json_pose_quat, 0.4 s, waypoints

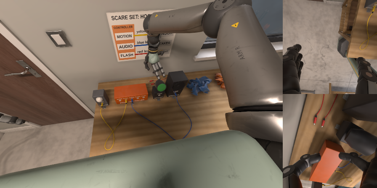R 632 -171 190, -12 2 -99, -86 -50 10, 37, tips 0 -28 129, 23 102 129, 0 27 131, -23 101 131. L 307 469 337, 0 0 -100, 0 -100 0, 126, tips 0 76 145, 23 -74 147, 0 -74 147, -23 -74 147. Base. Head -10 55. Camera 125 -11 663, 56 -10 -82, -17 -99 0
{"right": {"position": [0.632, -0.171, 0.190], "rotation": [0.023, 0.863, -0.501, -0.057], "gripper": 0.037, "thumb": [0.000, -0.028, 0.129], "index": [0.023, 0.102, 0.129], "middle": [0.000, 0.027, 0.131], "ring": [-0.023, 0.101, 0.131]}, "left": {"position": [0.307, 0.469, 0.337], "rotation": [0.001, 1.000, 0.000, -0.001], "gripper": 0.126, "thumb": [0.000, 0.076, 0.145], "index": [0.023, -0.074, 0.147], "middle": [0.000, -0.074, 0.147], "ring": [-0.023, -0.074, 0.147]}, "base": [0.000, 0.000, 0.000], "head": [-0.172, 0.961]}

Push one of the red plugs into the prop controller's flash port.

{"right": {"position": [0.651, -0.196, 0.196], "rotation": [0.023, 0.932, -0.361, -0.031], "gripper": 0.038, "thumb": [0.000, -0.029, 0.129], "index": [0.023, 0.103, 0.129], "middle": [0.000, 0.027, 0.130], "ring": [-0.023, 0.103, 0.129]}}
